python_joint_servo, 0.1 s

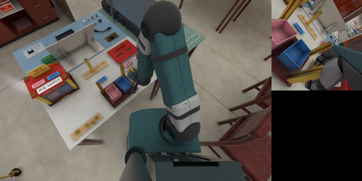R joints -26 39 140 -38 -19, 422 184 953, 15 -15 -98, 75 67 1, 47, tips 15 16 124, 21 78 125, 4 77 125. Torso joints 788. Base. Head 0 66. Camera 0 173 1717, 41 0 -91, 0 -100 0
arm.servo_j([-0.461, 0.680, 2.442, -0.667, -0.339])
arm.gripper.move(0.047)
arm.move_thumb(0.015, 0.016, 0.124)
arm.move_index(0.021, 0.078, 0.125)
arm.move_middle(0.004, 0.077, 0.125)
torso.move(0.788)
base.move(0.000, 0.000, 0.000)
head.move(-0.001, 1.151)

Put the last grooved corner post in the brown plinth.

arm.servo_j([-0.462, 0.665, 2.447, -0.658, -0.339])
arm.gripper.move(0.048)
arm.move_thumb(0.015, 0.015, 0.124)
arm.move_index(0.021, 0.079, 0.125)
arm.move_middle(0.004, 0.079, 0.125)
